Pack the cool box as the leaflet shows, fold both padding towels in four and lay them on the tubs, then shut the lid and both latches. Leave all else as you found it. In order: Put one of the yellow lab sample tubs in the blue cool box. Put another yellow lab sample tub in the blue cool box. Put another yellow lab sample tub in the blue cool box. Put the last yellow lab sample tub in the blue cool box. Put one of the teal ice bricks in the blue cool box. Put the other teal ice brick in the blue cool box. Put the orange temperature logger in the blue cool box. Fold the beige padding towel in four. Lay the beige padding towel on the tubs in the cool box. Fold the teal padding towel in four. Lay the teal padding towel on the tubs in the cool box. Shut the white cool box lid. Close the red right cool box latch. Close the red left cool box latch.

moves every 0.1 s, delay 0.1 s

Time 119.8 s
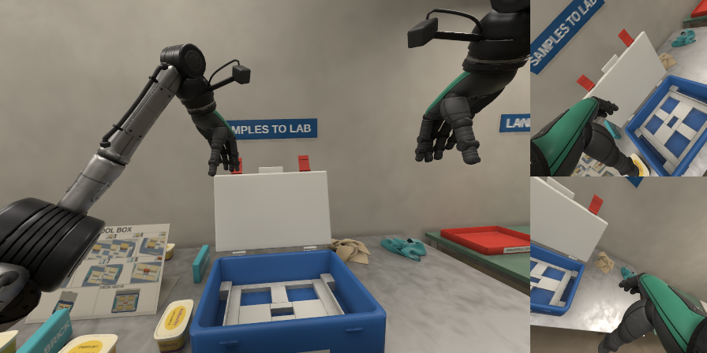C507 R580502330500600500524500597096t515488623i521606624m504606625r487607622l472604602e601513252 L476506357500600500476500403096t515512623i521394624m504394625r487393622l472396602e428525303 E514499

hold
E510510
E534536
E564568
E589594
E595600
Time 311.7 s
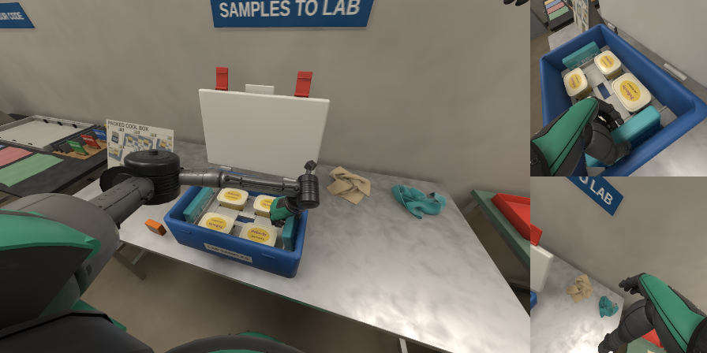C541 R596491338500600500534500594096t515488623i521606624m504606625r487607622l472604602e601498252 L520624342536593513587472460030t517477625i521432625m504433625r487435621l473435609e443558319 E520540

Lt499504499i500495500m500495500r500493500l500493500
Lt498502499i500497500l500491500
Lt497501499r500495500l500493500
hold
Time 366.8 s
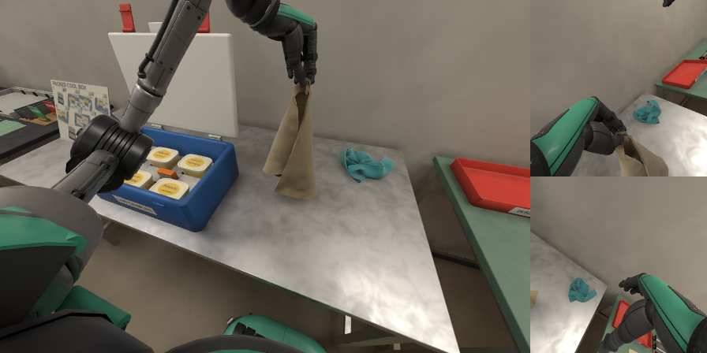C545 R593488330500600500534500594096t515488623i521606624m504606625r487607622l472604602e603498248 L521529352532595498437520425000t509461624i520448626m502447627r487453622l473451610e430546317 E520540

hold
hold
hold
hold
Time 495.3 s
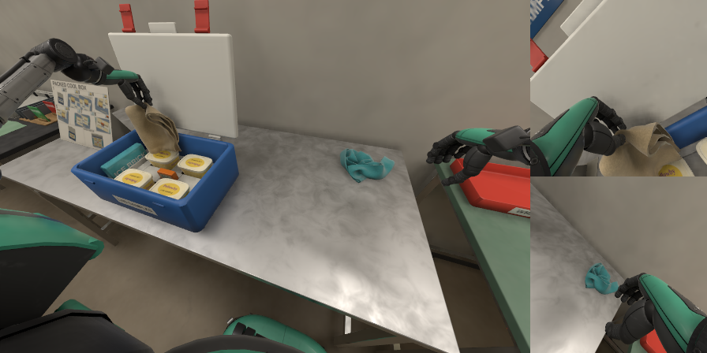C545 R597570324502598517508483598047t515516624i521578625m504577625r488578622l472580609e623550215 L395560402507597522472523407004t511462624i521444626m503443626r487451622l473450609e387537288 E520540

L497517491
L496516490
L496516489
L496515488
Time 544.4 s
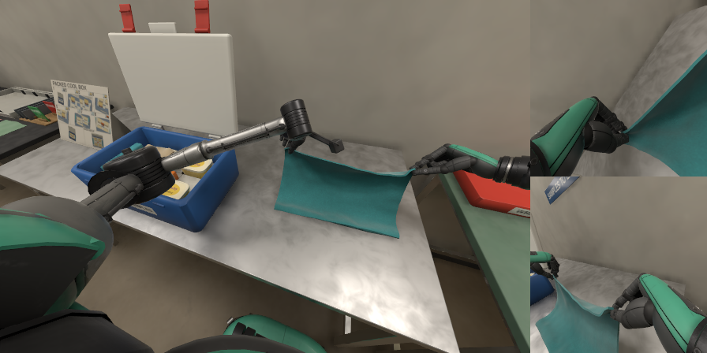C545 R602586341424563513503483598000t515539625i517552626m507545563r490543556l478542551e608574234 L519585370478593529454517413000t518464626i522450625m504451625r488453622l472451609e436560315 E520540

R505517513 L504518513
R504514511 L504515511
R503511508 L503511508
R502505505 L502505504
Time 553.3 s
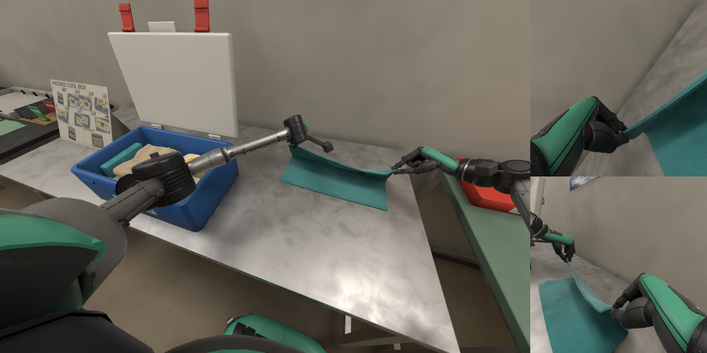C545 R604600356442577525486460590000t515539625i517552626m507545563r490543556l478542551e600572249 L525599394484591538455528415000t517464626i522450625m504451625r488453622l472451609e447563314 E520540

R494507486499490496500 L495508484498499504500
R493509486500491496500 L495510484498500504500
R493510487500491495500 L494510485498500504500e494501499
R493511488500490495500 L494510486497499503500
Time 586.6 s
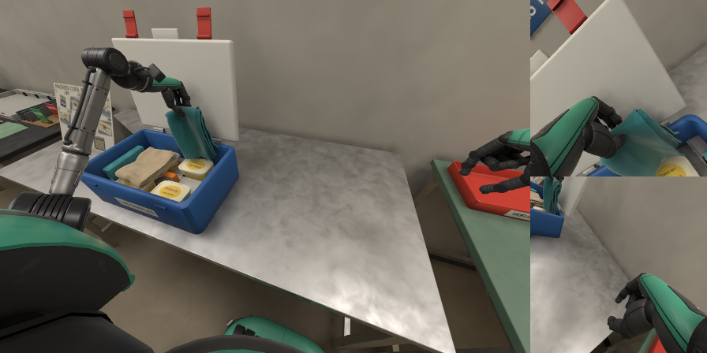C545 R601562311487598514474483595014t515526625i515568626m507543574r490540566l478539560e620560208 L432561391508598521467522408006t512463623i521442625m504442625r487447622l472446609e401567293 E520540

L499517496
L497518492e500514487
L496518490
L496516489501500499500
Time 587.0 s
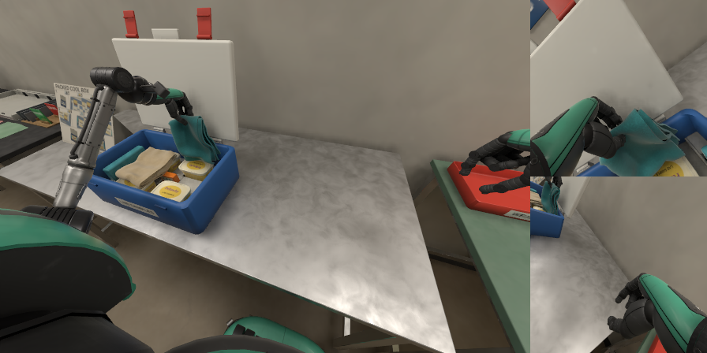C544 R601562311487598514474483595014t515526625i515568626m507543574r490540566l478539560e620560208 L431569390508597523467524409006t512463623i521442625m504441625r487447622l472446609e401572289 E520540

L496515489
L497514488
L496513486
L496513486
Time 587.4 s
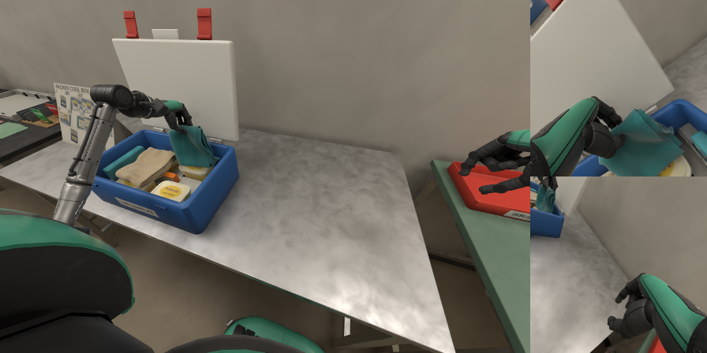C544 R601563311487598514474483595014t515526625i515568626m507543574r490540566l478539560e620560208 L430575385509597524467525409006t512463623i521442625m504441625r487447622l472446609e401577283 E520540

L496513486
L495513486
L494514485500500500500
L493514485
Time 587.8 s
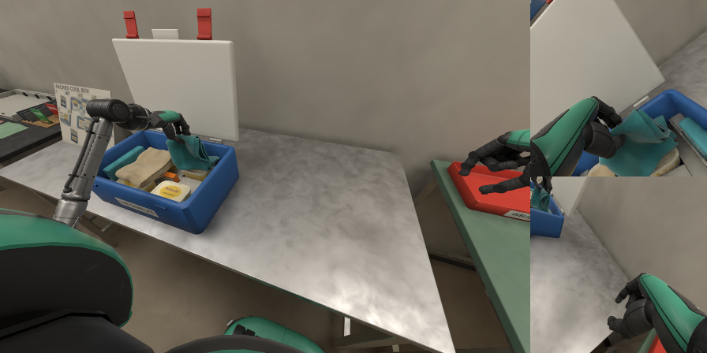C544 R601563311487598514474483595014t515526625i515568626m507543574r490540566l478539560e620560208 L428581379509597524467525409006t512463623i521442625m504441625r487447622l472446609e400581276 E520540

L493513486
L494512486501500500500
L494511486
L494511486
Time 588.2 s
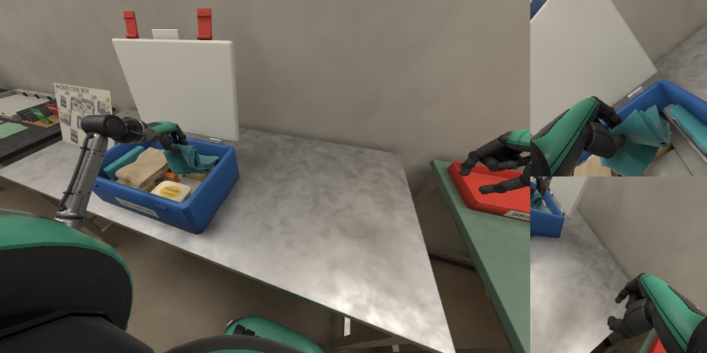C544 R601562311487598514474483595014t515526625i515568626m507543574r490540566l478539560e620560208 L425586373509596525467526409006t512463623i521442625m504441625r487447622l472446609e400585268 E520540

L494511486
L493510485
L493511483
L495511482
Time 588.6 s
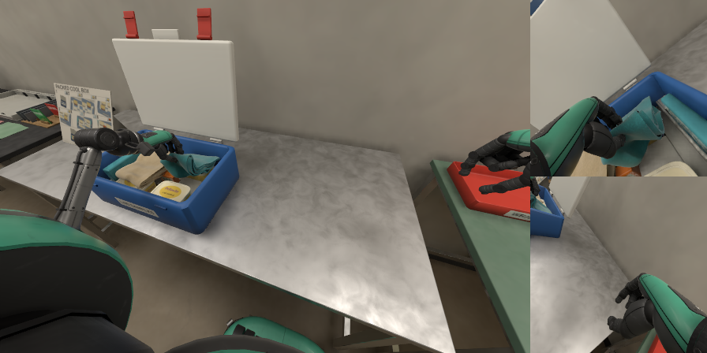C544 R601563311487598514474483595014t515526625i515568626m507543574r490540566l478539560e620560208 L422590367509596525467527409006t512463623i521442625m504441625r487447622l472446609e401589261 E520540

L495511482501500499500
L495509484
L495509485
L495508485
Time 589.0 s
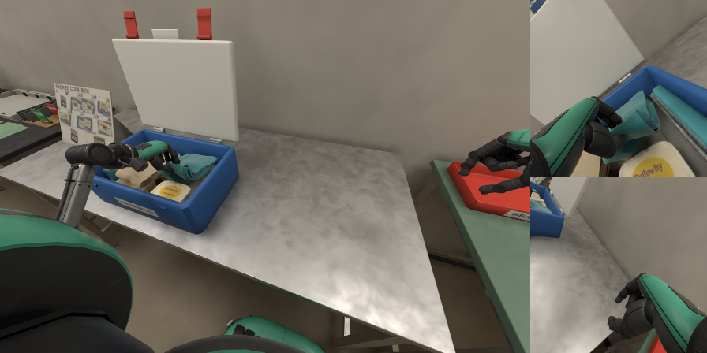C544 R601562311487598514474483595014t515526625i515568626m507543574r490540566l478539560e620560208 L420595360510596526467528410006t512463623i521442625m504441625r487447622l472446609e403592252 E520540

L494508484
L494507483501500500500
L494507484
L495507486
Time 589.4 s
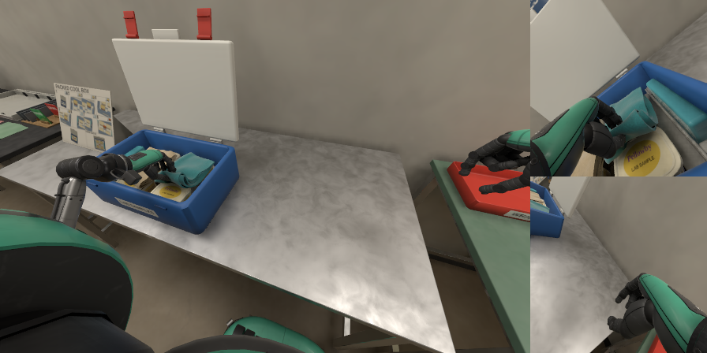C544 R601563311487598514474483595014t515526625i515568626m507543574r490540566l478539560e620560208 L418598354510596527467529410006t512463623i521442625m504441625r487447622l472446609e405593245 E520540

L496505489
L498503494500500499500
L499500498
hold
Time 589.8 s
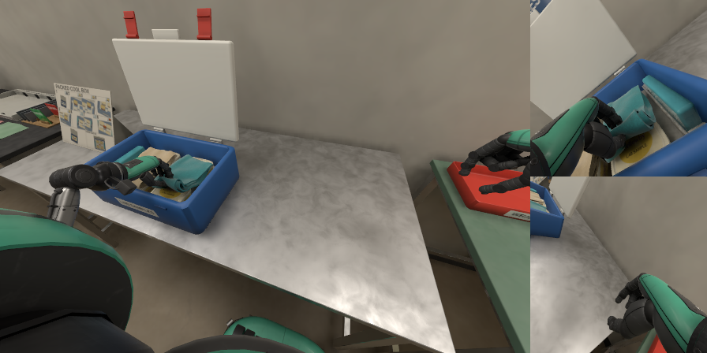C544 R601562311487598514474483595014t515526625i515568626m507543574r490540566l478539560e620560208 L417600350511596527468529410006t512463623i521442625m504441625r487447622l472446609e407594240 E520540

hold
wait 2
L500499500499500501500i499514495
Lt504486495i500508497m501503498r500496500l500495501
L500498499497500501500t503503500i500496500m500493500r500487500l499490501
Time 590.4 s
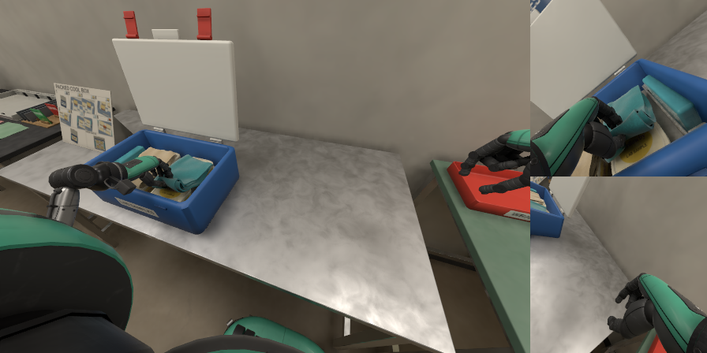C544 R601563311487598514474483595014t515526625i515568626m507543574r490540566l478539560e620560208 L417600350510596527467529410006t512463623i521442625m504441625r487447622l472446609e406594240 E520540

L499497498496500501500t503514501i500487500m500487500r500482500l500482500
L499497499496500501500t503517501i500486500m500487500r500488499l500488500
L499498500497500501500t502516501i500488500r500491500l501492499
L500499500t500507501i500496500m500497500r500496500l501495499
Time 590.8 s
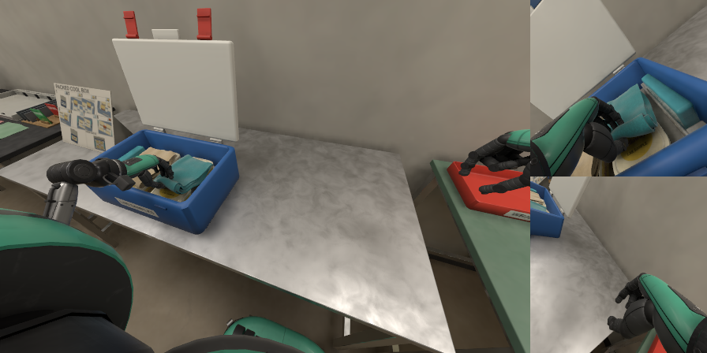C544 R601562311487598514474483595014t515526625i515568626m507543574r490540566l478539560e620560208 L416599349509597522467524409028t515473624i521431625m504430625r487431622l472430610e405592241 E520540

Lt500501500
Li500502500m500501500
Lt500498500
hold
hold
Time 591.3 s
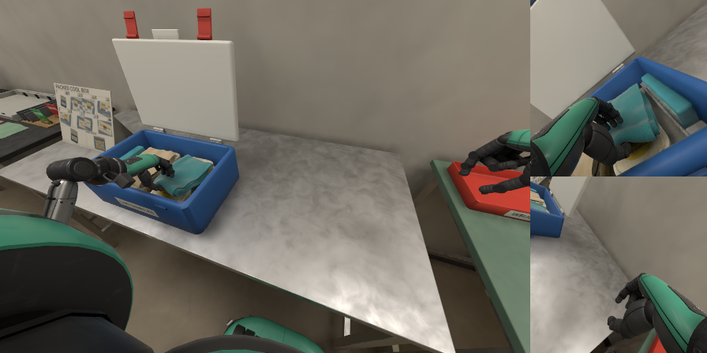C544 R601562311487598514474483595014t515526625i515568626m507543574r490540566l478539560e620560208 L416599349508597521467523408037t515479624i521428625m504428625r487428622l473425609e404592242 E520540

L500498500
L500496500498500501500
L499493499497500501500
L499492498497500501500
L499491498497500501500
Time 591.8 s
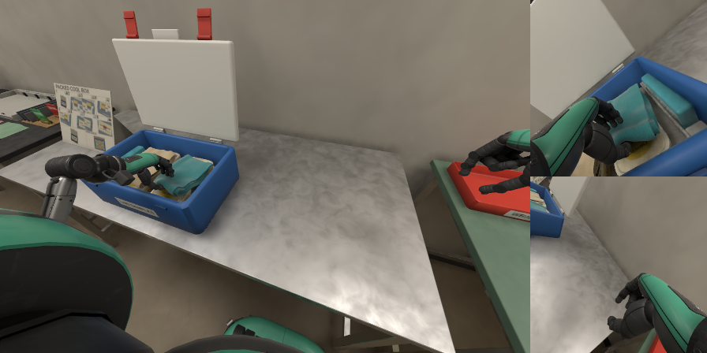C544 R601562311487598514474483595014t515526625i515568626m507543574r490540566l478539560e620560208 L416597349507598519467520408036t515479625i521428625m504428625r487428622l473425609e403591243 E520540

L500491499496500502500
L500493499
L500495499498500501500
hold
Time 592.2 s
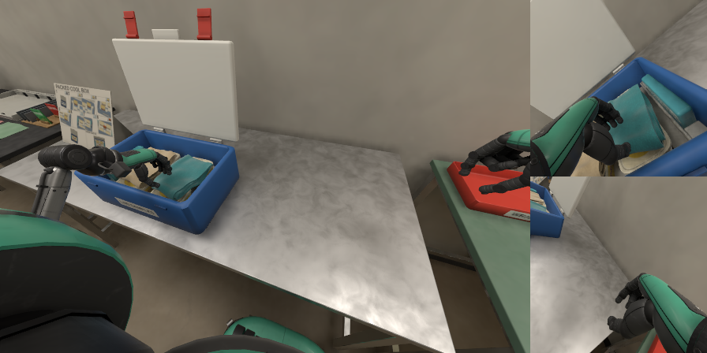C544 R601562311487598514474483595014t515526625i515568626m507543574r490540566l478539560e620560208 L416594348505599515466515407036t515479625i521428625m504428625r487428622l473425609e400589246 E520540

L500499500499500500500
hold
hold
L500493501
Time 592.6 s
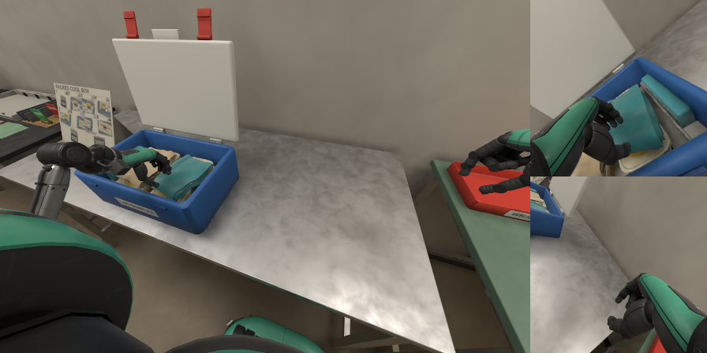C544 R601562311487598514474483595014t515526625i515568626m507543574r490540566l478539560e620560208 L416594348505599513466514407036t515479625i521428625m504428625r487428622l473425609e399589247 E520540

L500485502
L499475504
L498469506
L497466508501500501500
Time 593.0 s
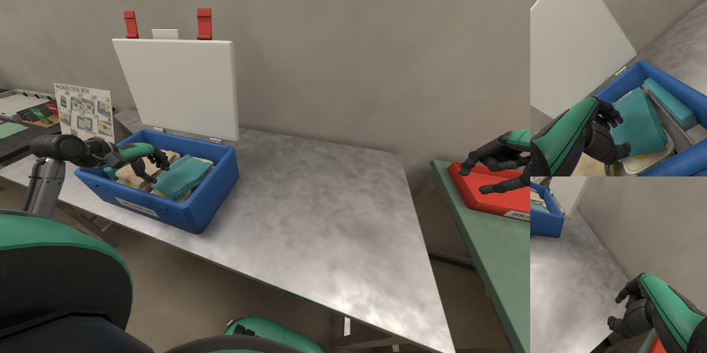C544 R601562311487598514474483595014t515526625i515568626m507543574r490540566l478539560e620560208 L416588349505599513466514407036t515479625i521428625m504428625r487428622l473425609e398587250 E520540

L497467510502499501500
L497469512502499501500
L497471514502500501500
L496472517503500502500
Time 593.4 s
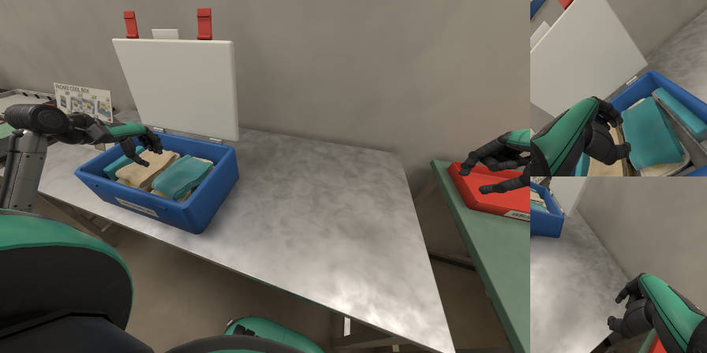C544 R601562311487598514474483595014t515526625i515568626m507543574r490540566l478539560e620560208 L414575353504599515467515407036t515479625i521428625m504428625r487428622l473425609e393581258 E520540

L495474519503500502500
L494475520503499501500
L494476520503499501500
L493477522503499502500
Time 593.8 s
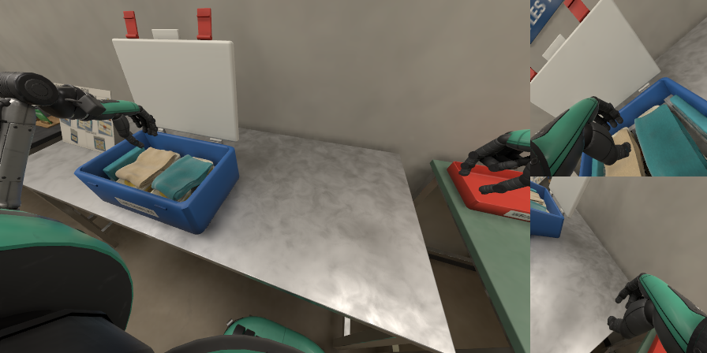C544 R601563311487598514474483595014t515526625i515568626m507543574r490540566l478539560e620560208 L412564361502598518467518407036t515479625i521428625m504428625r487428622l473425609e389573267 E520540

L492478523503500502500
L494482520
L496488515
L498494508
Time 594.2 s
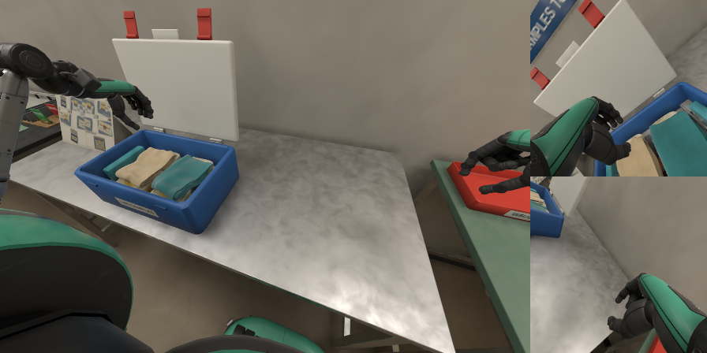C544 R601562311488598514474483595014t515526625i515568626m507543574r490540566l478539560e620560208 L409555370499598521467520408036t515479625i521428625m504428625r487428622l473425609e386564273 E520540

L499498502501500500500
hold
hold
L502491501501499501500t500502500i500498500m500498500r500498500l500498500
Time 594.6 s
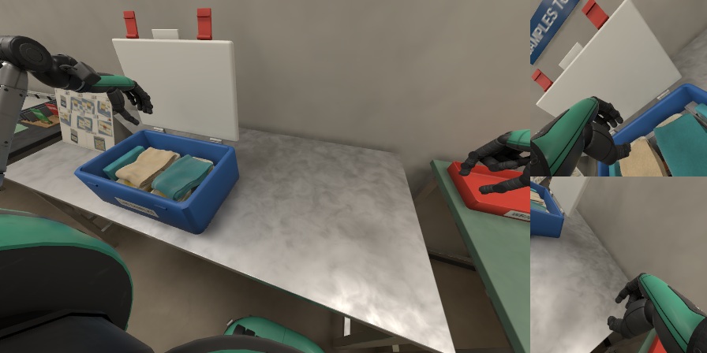C544 R601563311487598514474483595014t515526625i515568626m507543574r490540566l478539560e620560208 L409554372499598522467521408036t515479625i521428625m504428625r487428622l473425609e386562274 E520540

L502482503502499501500
L503470504504499501500r500498500
L503463506505499502500
L504459509505499502500
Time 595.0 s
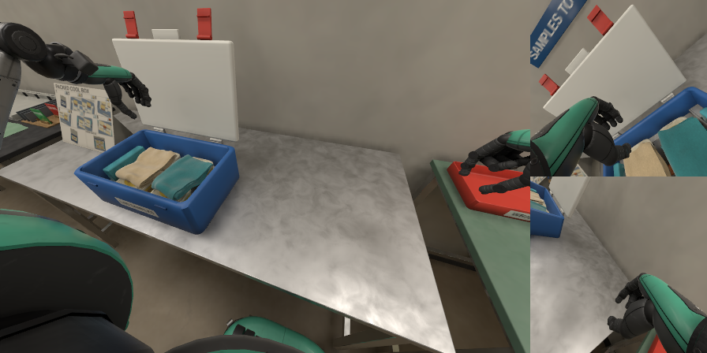C544 R601562311487598514474483595014t515526625i515568626m507543574r490540566l478539560e620560208 L410547373498597525467523408040t515480625i521426625m504426625r487426622l473424609e385558276 E520540

L505460511505499502500
L507461512506499502500
L508461514506498503500
L508462516506498502500
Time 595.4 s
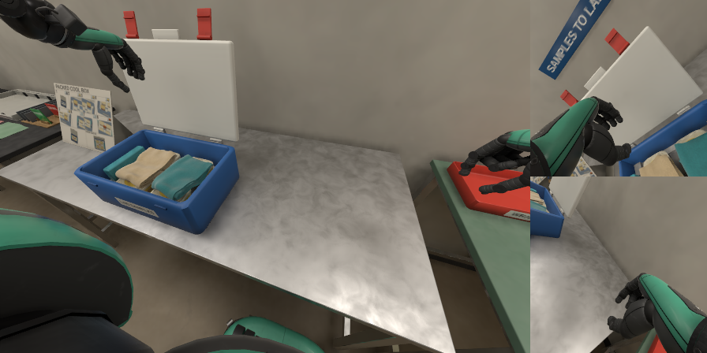C544 R601562311488598514474483595014t515526625i515568626m507543574r490540566l478539560e620560208 L412531378494595532468528410040t515481625i521426625m504426625r487425622l472423609e382543279 E520540

L508464518507498502500
L509467521507499503500
L510469524508499503500e510454501
L512473528508498503500e515461507
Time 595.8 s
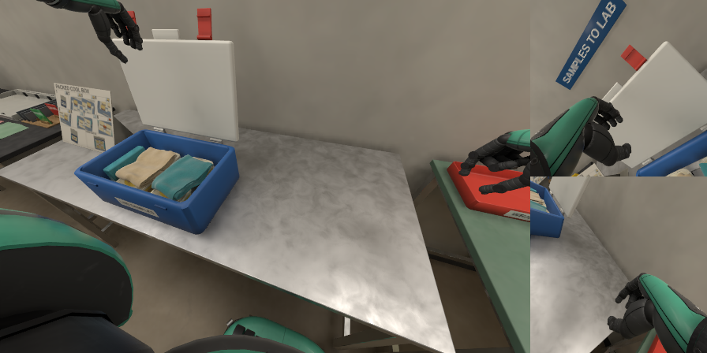C544 R601562311488598514474483595014t515526625i515568626m507543574r490540566l478539560e620560208 L415516385489591539469534411040t515481625i521426625m504426625r487425622l472423609e382520277 E520540

L512478531508498503500e518465510
L512483536504499503500e526463516
L513487539500500502500
L515490541498500501500
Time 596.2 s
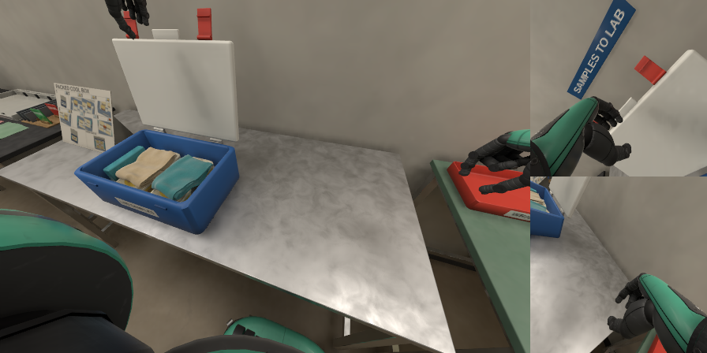C544 R601562311488598514474483595014t515526625i515568626m507543574r490540566l478539560e620560208 L419506398484587546469540414040t515481625i521426625m504426625r487425622l472423609e391503281 E520540

L515491541498500501500
L515494541498500501500
L514497539498500501500
L512500534
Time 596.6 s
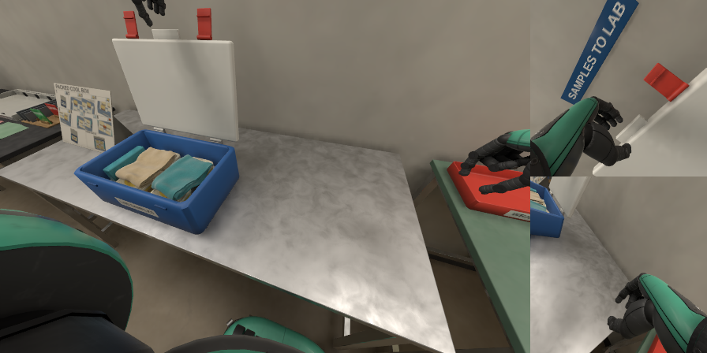C544 R601563311488598514474483595014t515526625i515568626m507543574r490540566l478539560e620560208 L425502414483589543468536412040t515481625i521426625m504426625r487425622l472423609e408494295 E520540

L508502526499500501500
L503503515
L500502506500500500500
hold
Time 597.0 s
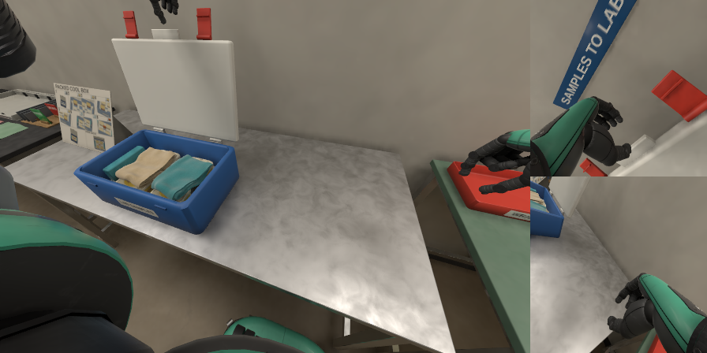C545 R601563311488598514474483595014t515526625i515568626m507543574r490540566l478539560e620560208 L429502425482590541468534411040t515481625i521426625m504426625r487425622l472423609e425497306 E520540

L499499499
hold
hold
L500502499t500499500r500502500l500502500
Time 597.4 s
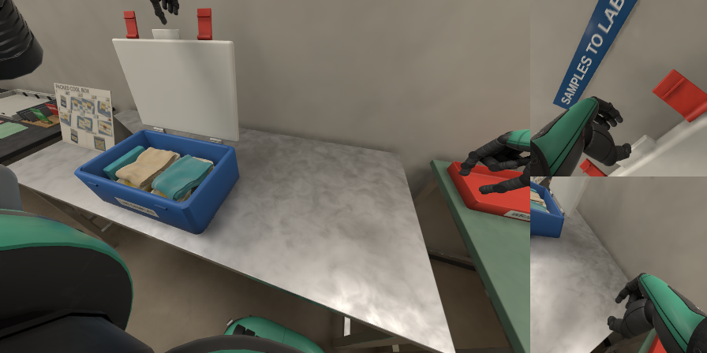C544 R601562311488598514474483595014t515526625i515568626m507543574r490540566l478539560e620560208 L429502425482589541468534412040t515481625i521426625m504426625r487425622l472423609e425497307 E520540

L499504497499500500500t500494499i500503499m500501499
L498505495498500500500t500498500i500502500m500502500
L498507495498500501500t500496500i500502500m500501500
L499508495498500501500t500493499i500503500m500502500
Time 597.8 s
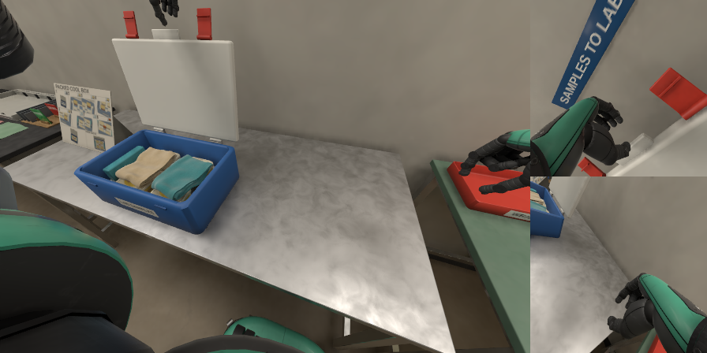C544 R601563311487598514474483595014t515526625i515568626m507543574r490540566l478539560e620560208 L428504424482590540468533411035t515477624i521428625m504427625r487427622l472425609e423497306 E520540

L500508495498500501500t500501500i500499500m500501500
L500509496497500501500i500499500
L500509498497500501500
L500510498
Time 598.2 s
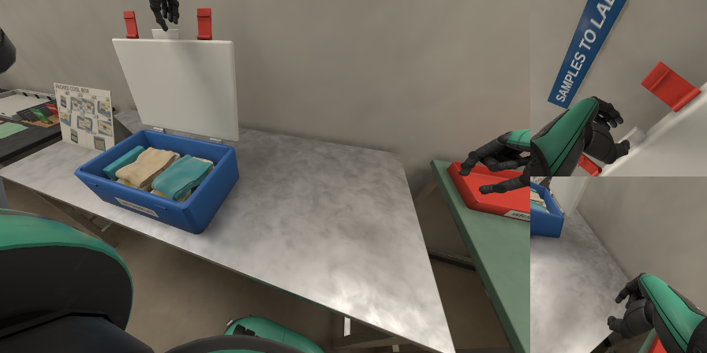C544 R601563311487598514474483595014t515526625i515568626m507543574r490540566l478539560e620560208 L428507423481591537468530410033t515476624i521428625m504428625r487427622l472425609e420497304 E520540

L500509498498500501500
L499507498
L499505498498500500500
L499503499
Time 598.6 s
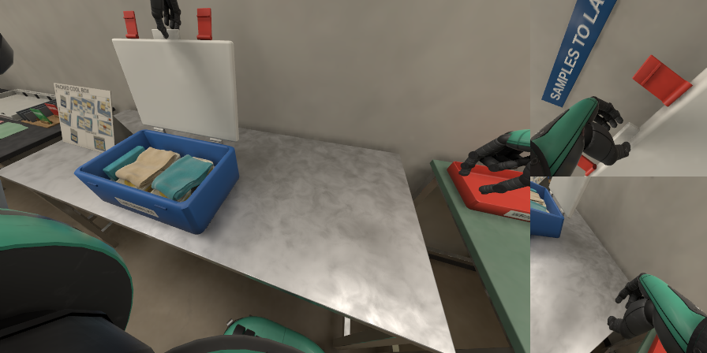C544 R601562311487598514474483595014t515526625i515568626m507543574r490540566l478539560e620560208 L428511422480592534467527409035t515478624i521428625m504428625r487427622l472425609e419497304 E520540

hold
hold
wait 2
Lt500498500i500502500m500502500r500503500l500503500
Lt500495500i500504500m500505500r500506500l500505500
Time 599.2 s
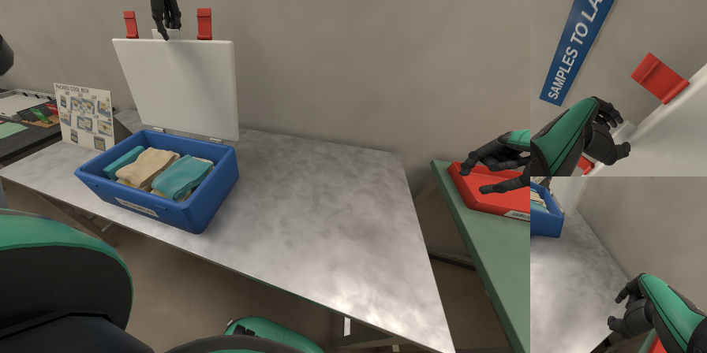C544 R601563311487598514474483595014t515526625i515568626m507543574r490540566l478539560e620560208 L428512422480592533467526409035t515478624i521428625m504428625r487427622l472425609e419497304 E520540

Li500504500l500505500
Lt500496500i500504500m500505500r500506500l500505500
Lt500496500i500504500m500505500r500506500l500505500
Li500504500m500505500r500506500l500505500
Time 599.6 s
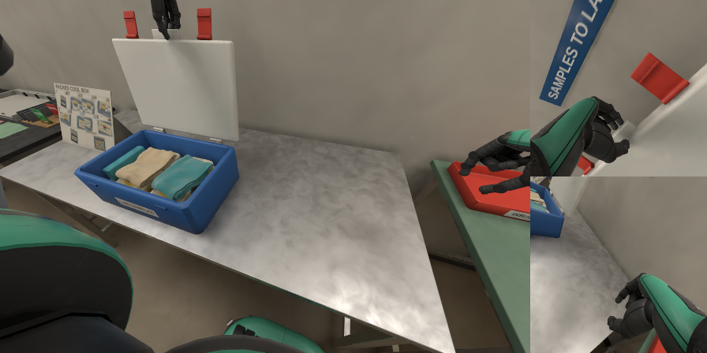C544 R601563311487598514474483595014t515526625i515568626m507543574r490540566l478539560e620560208 L428512422480592533467526409025t515473624i521433625m504434625r487434622l472432609e419497304 E520540

Lt500496500i500504500m500505500r500506500l500505500
Lt500496500i500504500m500505500r500506500l500505500
Lt500501500i500504500m500505500r500506500l500505500
Li500505500m500500499r500501499l500505500
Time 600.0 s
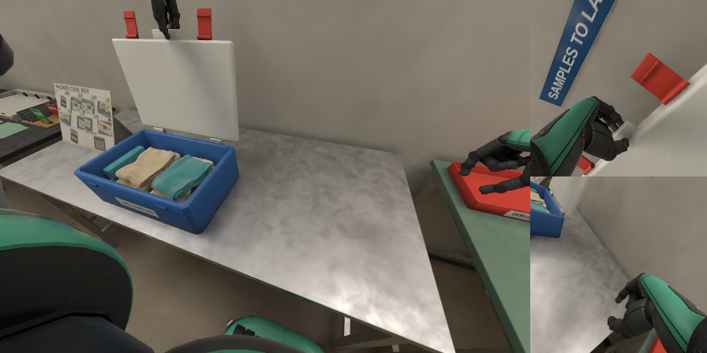C544 R601563311487598514474483595014t515526625i515568626m507543574r490540566l478539560e620560208 L428512422480592534467526409018t515471625i521438625m504439626r487440622l472438609e419497304 E520540

Li500505500m500499499l500505500
Li500505500l500505500
L500500499i500505500l501505500
Lt500496499i500501499l501500500
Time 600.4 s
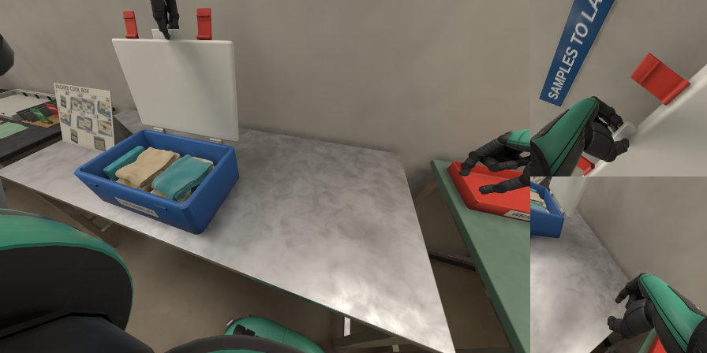C544 R601563311487598514474483595014t515526625i515568626m507543574r490540566l478539560e620560208 L428512422480592534467526409017t515472624i521442626m504438625r487441621l472444609e419497304 E520540

Lt500492498i500503498m500501499
Lt501488497i500505497m500503499r501501500l500498500
hold
hold
Lr500502499
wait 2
L498498495501500500500
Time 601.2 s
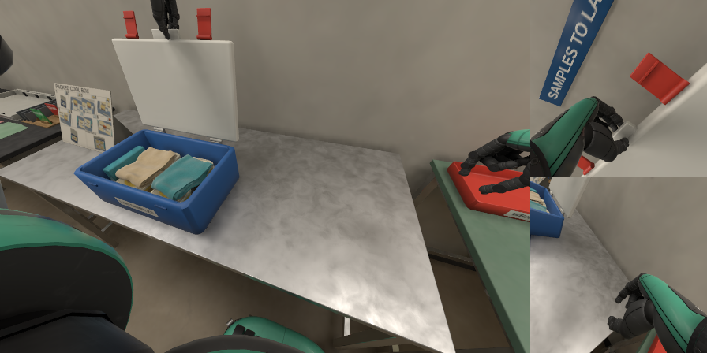C544 R601562311487598514474483595014t515526625i515568626m507543574r490540566l478539560e620560208 L428512421480592533467526409016t515471624i521442625m504439625r487440621l473444609e419497304 E520540

L496496489502500500500
L494496484503500499500
L493497481503500498500
L493497478503500498500r500500501
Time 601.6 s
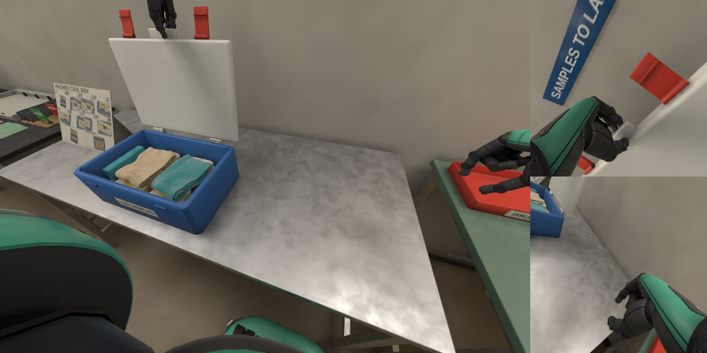C545 R601563311487598514474483595014t515526625i515568626m507543574r490540566l478539560e620560208 L427511418480591535467528410015t515470624i521442625m504439625r487441621l473444609e413496300 E520540

L493498477503500498500
L492500477503500498500
L491501477504500499500r500502499
L490502474504500499500i499505499r500503499
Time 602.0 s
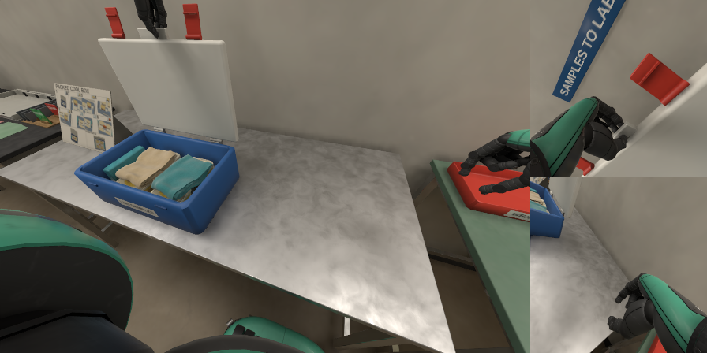C544 R601562311487598514474483595014t515526625i515568626m507543574r490540566l478539560e620560208 L424510409482590540468533411008t515465623i521444624m504440624r487441622l473444609e402497291 E520540

L489502472503500498500
L488503471503500498500r500502500
L488504472503500498500t501494499m500501500l500501500
L489505474503500499500
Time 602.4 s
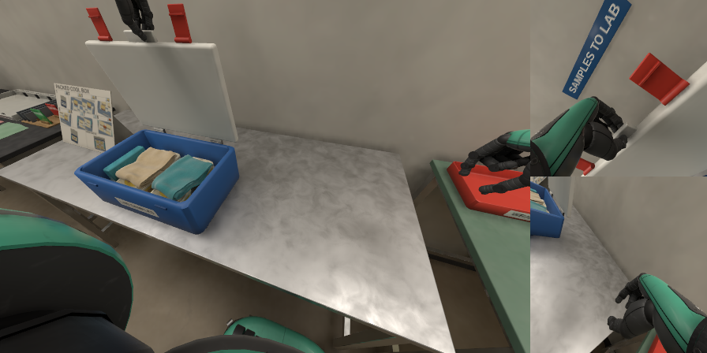C544 R601563311487598514474483595014t515526625i515568626m507543574r490540566l478539560e620560209 L420510398484587546469539413008t515465623i521444625m504441624r487442621l473444609e390505282 E520540

L490506475503500499500t500493498m500501500
L491507475503500499500t500492498i500506498m500501500l500501500
L491507476503500498500
L492507477503500498500m500501500r501502499
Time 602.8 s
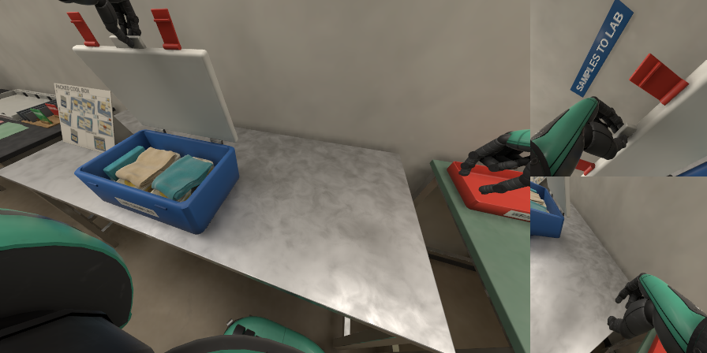C544 R601562311487598514474483595014t515526625i515568626m507543574r490540566l478539560e620560209 L416512388485585551470545416007t515465623i521444625m504442624r487443622l472445609e382524278 E520540

L492508477503500499500m500502500l500501500
L491508478503500499500r500501500
L491509478502500499500t501491498
L491509480502500499500
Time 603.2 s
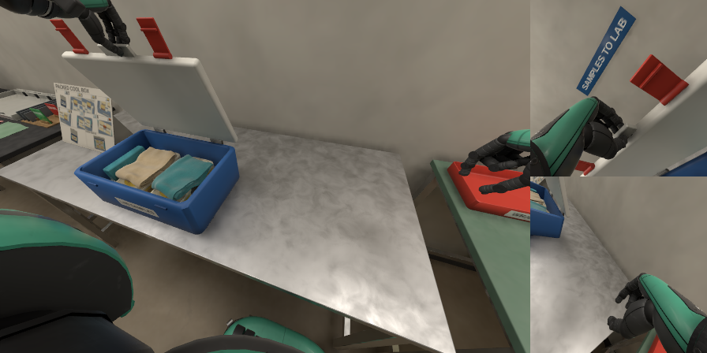C545 R601562311487598514474483595014t515526625i515568626m507543574r490540566l478539560e621560208 L413515378488582556471551419007t515465624i521445625m504443624r488443621l472446609e384548280 E520540

L492508483
L493508486501500500500
L494508489501500500500t501490497i500507499l500501500
L496506494
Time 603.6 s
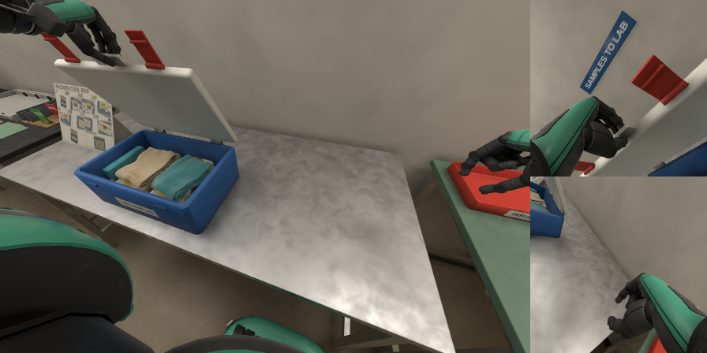C544 R601562311487598514474483595014t515526625i515568626m507543574r490540566l478539560e620560208 L410519371489580559471554421007t515465624i521445625m504443625r487443622l472446609e388560279 E520540

L498503498
hold
hold
R500500501
Le495496494
